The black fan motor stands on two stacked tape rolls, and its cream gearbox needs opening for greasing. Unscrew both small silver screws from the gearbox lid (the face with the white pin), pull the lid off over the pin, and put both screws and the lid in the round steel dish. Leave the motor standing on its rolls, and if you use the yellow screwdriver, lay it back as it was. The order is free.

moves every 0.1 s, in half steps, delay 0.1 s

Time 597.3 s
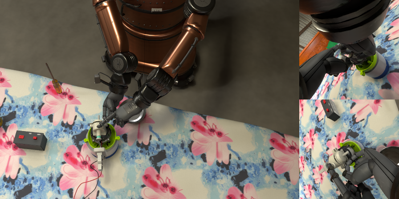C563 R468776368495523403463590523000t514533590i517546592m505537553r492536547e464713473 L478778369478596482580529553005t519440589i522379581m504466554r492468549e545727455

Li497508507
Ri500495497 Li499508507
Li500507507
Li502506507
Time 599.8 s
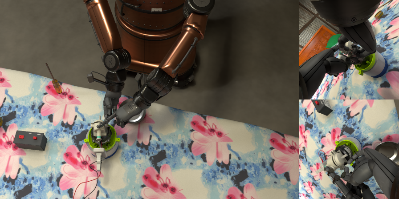C563 R468776369499523403481596523003t515528590i515552592m505536562r492534555e457709474 L478779369479596483580527554007t519440589i524375576m504466554r492468549e544727455

R498498502499500466500 Li499502503
R498500502499500466500 Li499503504
R498498502498498472500 Li499501501
R498498502499498486500 Li499499499
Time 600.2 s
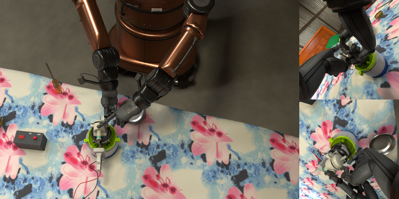C563 R468776369505522403506597523003t515528590i515552592m505536562r492534555e448710475 L478779369479596482580527553006t519440589i523377578m504466554r492468549e544726455

Li499496494
Li499495493
Li499498496
Li500503504
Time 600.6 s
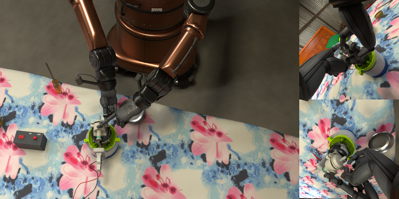C563 R468775370506522403509597523003t515528590i515552592m505536562r492534555e446710476 L478779369479596483580527553008t519440589i522374573m504466554r492468549e544727455

Li500506508
hold
Li501504505
R502502500 Li501506508
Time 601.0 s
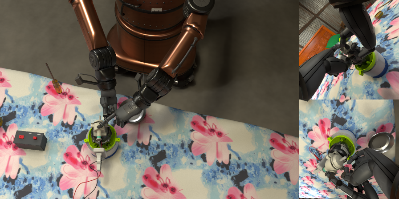C563 R468775370506522403509597523003t515528590i515552592m505536562r492534555e446710476 L478779369479596483580527553006t519440589i522377578m504466554r492468549e544726455

Li501509510
Li501510511
Li501510510
hold
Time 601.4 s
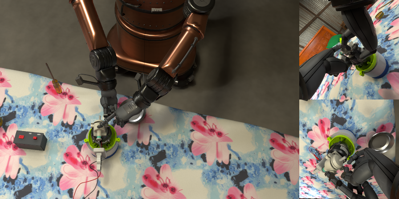C563 R468776370506522403509597523003t515528590i515552592m505536562r492534555e446711476 L478778369478596482580528553005t519440589i523380582m504466554r492468549e544726455

Li501506506
R500500500498500496500 L502502502i501504504
R500500500497498490500 L502498502i500502502
R498500498497496488500 L504498504i500501500
R500500498497496488500 L507500505i499500499
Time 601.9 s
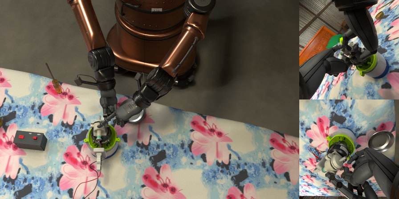C563 R468776369508520402514597521003t515528590i515552592m505536562r492534555e444711476 L478777369478596482580528554004t519440589i523380582m504466554r492468549e545726454

R500498500495496488500 L507500505i499499498
R500498500495496488500 L505500506
R500500500497496488500 L502500504
R500500498497496490500 L502504502i500500501
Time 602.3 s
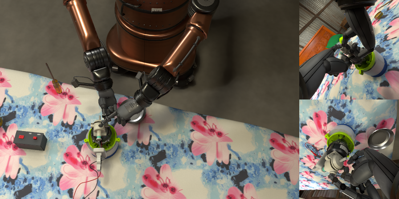C563 R468776369513517402522596519003t515528590i515552592m505536562r492534555e441714477 L479778370479596482580527553005t519440589i522379580m504466554r492468549e548726454

R498498498497496494500
R500498500 L500504500i501501502
Li501503504
Li501505506
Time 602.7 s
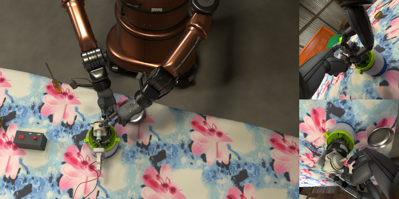C563 R468776369516515402525595519003t515528590i515552592m505536562r492534555e439717478 L479778370479596482580528553006t519440589i522378579m504466554r492468549e548726454

Li501507508
Li500508508
Li500506506
Li500504504
Li500505504
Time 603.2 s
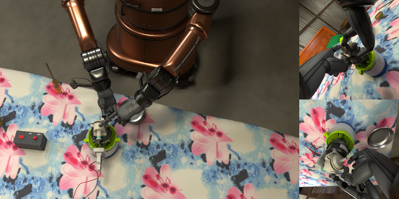C563 R468776369516515402525595519003t515528590i515552592m505536562r492534555e439717478 L479778370478596482580528553005t519440589i523380582m504466554r492468549e548726454

R500500498 Li500505504
R501500494
R501500494 Li499504505
R502498496
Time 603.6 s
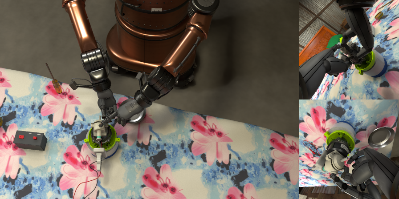C563 R469776368516515402525595519003t515528590i515552592m505536562r492534555e440718478 L479778370478596482580528553005t519440589i523380581m504466554r492468549e548726454

R500498496 Li499505506
hold
Li500505506
Li501505506
hold
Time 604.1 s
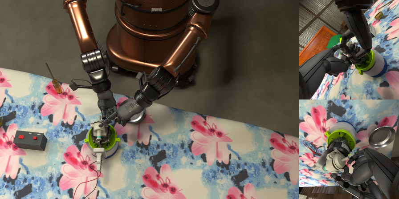C563 R469776367516515402525595519003t515528590i515552592m505536562r492534555e441719478 L479778370478596482580528553005t519440589i522379581m504466554r492468549e548726454

Li501506506
Rt500503500i500496499
R502500500t500505500i500494499
R502500498
Ri501495500 Li500505504
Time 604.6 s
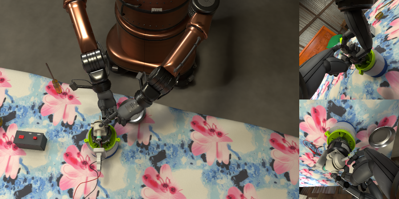C563 R469776367516515402525595519000t515530590i515549592m505536562r492534555e441719478 L479778370478596482580528553005t519440589i523380582m504466554r492468549e548726454

Rt500498500i501496500
Rt500500499i500499499 L500506502i500504504
Rt500503498i500497498m500500498r500500499 Li500504504
Ri500498498r500500497 Li500504505
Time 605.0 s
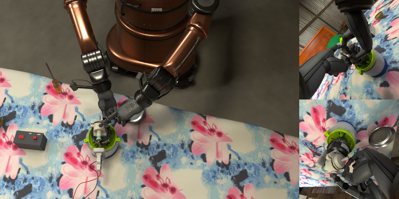C563 R469776367516515402525595519000t515531590i516546592m505536562r492534555e442719478 L479778370478596482580528554005t519440589i522379580m504466554r492468549e548726454

Rt501504499i501497499m500500497 Li500505506
Rm500500497
Rr500501498
Ri500496498m500500498 Li501506506
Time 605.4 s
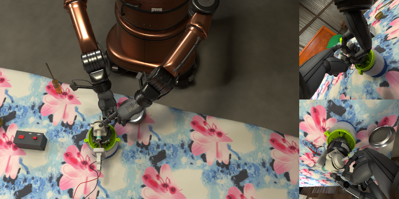C563 R469776367516515402525595519000t515532590i516546592m506536558r492534552e442719478 L479778370478596482580528554005t519440589i522379581m504466554r492468549e548726454

R500500500499500506500 Li501506506
R502500500499500516500 Li501506506
R502498500500500522500 Li501505506
R502498500500500522500t500504498m500501499r500500499
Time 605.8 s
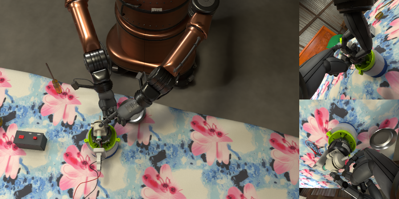C563 R469776367515516402517597518000t515532590i516546592m506536557r492535551e442717477 L479778370478596482580528554005t519440589i522380581m504466554r492468549e548726454

R502500500500500522500t500505497i501495497m500501498r500501498
R502500502500500522500t500504498m500500498
R502498502499500516500m500500498r500501498 Li501506506
Rt500505498i501494497m500500498r500500498
